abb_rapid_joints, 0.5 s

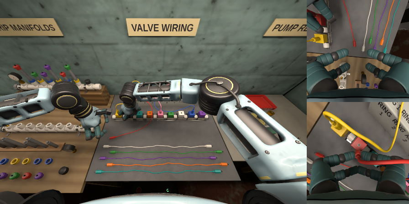R joints 91 -5 -106 73 86 -62 129, 479 138 87, 20 18 -96, 67 -74 0, 6, tips 19 -10 107, 19 11 108, -19 4 106, -19 -5 106. L joints 118 76 -121 135 96 -76 62, 351 230 154, 1 -14 -99, -99 -10 0, 34, tips 19 25 109, 19 -25 110, -19 -25 109, -19 25 110. Torso joints 693. Base. Head 0 49. Camera 132 2 590, 66 0 -75, 0 -100 0
T_ROB_R: MoveAbsJ [91.0,-5.3,-106.1,73.0,85.6,-62.4,128.7], vmax, fine, tool0;
T_ROB_R: g_MoveTo 5.5;
T_ROB_R: Set_thumb [18.5,-10.4,107.1];
T_ROB_R: Set_index [18.6,11.3,107.6];
T_ROB_R: Set_middle [-18.6,4.0,105.9];
T_ROB_R: Set_ring [-18.6,-4.8,106.1];
T_ROB_L: MoveAbsJ [118.2,75.8,-121.0,134.7,95.9,-76.0,62.2], vmax, fine, tool0;
T_ROB_L: g_MoveTo 34.5;
T_ROB_L: Set_thumb [18.6,25.2,109.5];
T_ROB_L: Set_index [18.6,-25.5,109.7];
T_ROB_L: Set_middle [-18.6,-25.0,109.3];
T_ROB_L: Set_ring [-18.6,25.0,109.7];
Set_torso [692.7];
Set_base [0.0,0.0,0.0];
Set_head [-0.1,48.7];

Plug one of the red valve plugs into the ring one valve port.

T_ROB_R: MoveAbsJ [90.9,-5.4,-106.4,73.1,85.0,-62.2,129.2], vmax, fine, tool0;
T_ROB_R: g_MoveTo 0.0;
T_ROB_R: Set_thumb [18.5,5.6,93.1];
T_ROB_R: Set_index [18.6,-11.6,82.4];
T_ROB_R: Set_middle [-18.6,-15.6,83.0];
T_ROB_R: Set_ring [-18.6,15.0,83.1];
T_ROB_L: MoveAbsJ [123.0,73.4,-126.8,135.2,84.2,-94.4,59.9], vmax, fine, tool0;
T_ROB_L: g_MoveTo 34.9;
T_ROB_L: Set_thumb [18.6,25.4,109.5];
T_ROB_L: Set_index [18.6,-25.9,109.6];
T_ROB_L: Set_middle [-18.6,-24.7,109.5];
T_ROB_L: Set_ring [-18.6,25.3,109.8];
Set_torso [691.2];
